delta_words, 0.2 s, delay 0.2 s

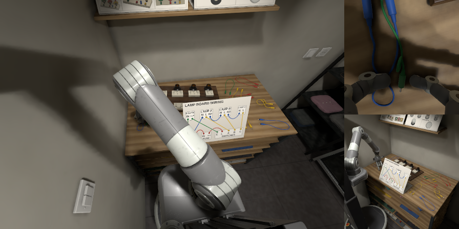R -188 869 529, 0 100 0, 96 0 -26, 32, tips 0 -31 157, 30 124 157, 0 24 160, -30 125 157. Base. Head -9 55. Camera 875, 0 82 57, 100 0 0

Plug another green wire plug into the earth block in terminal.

R right 0 tipaway 0 close 11t500507501i500500499m500496500r500501500 B500500500
